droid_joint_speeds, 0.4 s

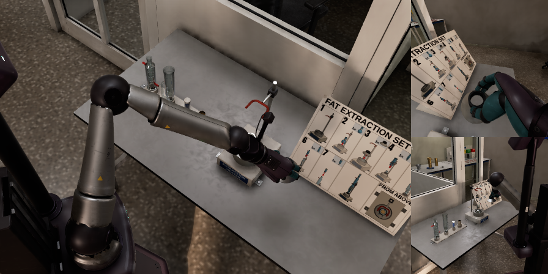R joints -60 48 -65 101 46 15 52, 656 80 201, 49 29 -82, 51 -86 0, 38, tips 15 20 124, 24 73 125, 6 73 125, -10 42 56, -22 41 51. Torso joints 526. Camera 186 -461 1313, 20 53 -83, 95 -30 3

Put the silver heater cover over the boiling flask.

[-0.46, 0.11, -0.24, 0.03, -0.06, 0.15, 0.28, 0.75, 0.000, 0.000, 0.000, 0.000, 0.000, 0.000, 0.000, 0.000, 0.000, 0.000, 0.000, 0.000, 0.000, 0.000, 0.000, 0.000]
